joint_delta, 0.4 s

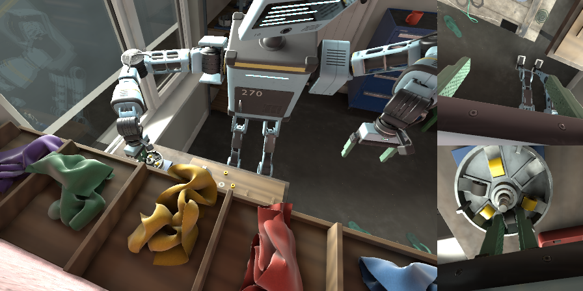R joints 122 78 -118 99 -91 73 -61, 425 -502 901, 0 0 -100, 99 -15 0, 19. L joints -10 127 36 110 120 -80 38, 432 340 1122, 0 0 -100, 0 -100 0, 110. Torso joints 458. Base. Camera 940 -54 1685, -63 -12 -76, -18 98 -1

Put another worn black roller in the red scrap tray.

R501500501501500502500491 B500500500
